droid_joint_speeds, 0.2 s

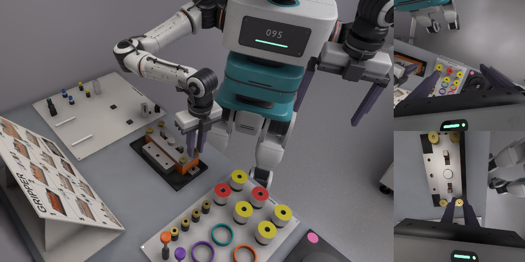R joints 71 36 -71 108 78 -102 20, 428 -142 931, -1 0 -100, -75 66 0, 24. L joints 135 37 -107 99 -54 96 -121, 407 167 1174, 0 0 -100, 0 100 0, 128. Torso joints 385. Base. Camera 1012 -13 1613, -69 -15 -71, -29 95 8

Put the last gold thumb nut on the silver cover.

[0.10, 0.03, -0.12, 0.00, 0.07, 0.08, 2.04, 1.00, 0.00, 0.00, 0.00, -0.01, 0.00, 0.01, 0.00, 0.00, -0.003, 0.000, 0.000, 0.00]
